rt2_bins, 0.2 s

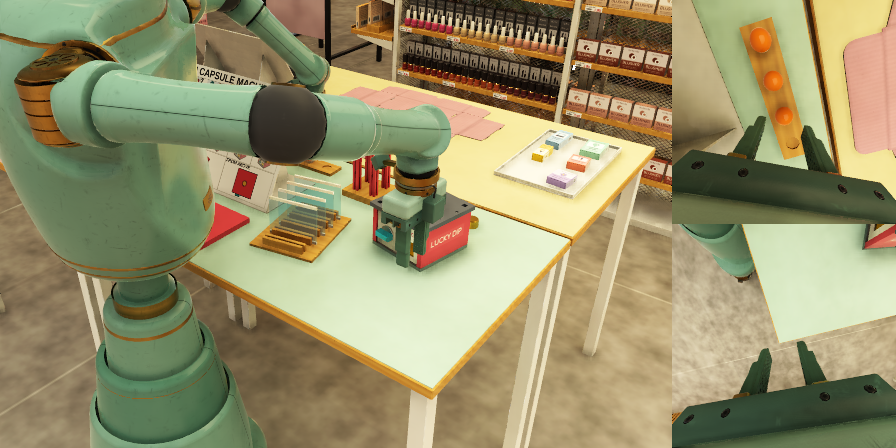R 507 -130 223, 0 0 -100, 61 80 0, 37. L 272 626 74, -7 13 -99, 89 45 0, 50. Base. Camera 437 -1048 831, -5 85 -52, 100 5 0

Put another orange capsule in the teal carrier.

0 128 128 128 128 128 128 170 128 129 117 128 128 128 139 128 128 128
